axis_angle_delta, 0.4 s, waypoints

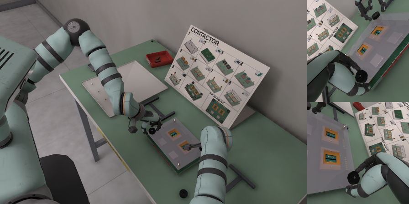R 623 -151 918, 0 -1 -100, 64 77 -1, 23, tips 12 15 105, 13 64 106, 6 37 62. L 502 14 916, -1 -1 -100, -100 10 1, 22, tips 12 -16 104, 13 -63 105, 5 -37 62. Base. Camera 211 -488 1647, 36 61 -70, 86 -51 0

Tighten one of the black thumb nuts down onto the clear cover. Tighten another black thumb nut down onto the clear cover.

right position: 0.1 0.0 0.1; rotation: 0.02 0.01 1.00 39.9; gripper: 2.3; thumb: 0.0 0.0 0.0; index: 0.0 0.0 0.0; middle: 0.0 0.0 0.0
left position: 0.0 0.0 0.1; rotation: 0.02 0.00 1.00 39.7; thumb: 0.0 -0.1 0.0; index: 0.0 0.0 0.0; middle: 0.0 0.0 0.0
base: 0.0 -0.1 0.0
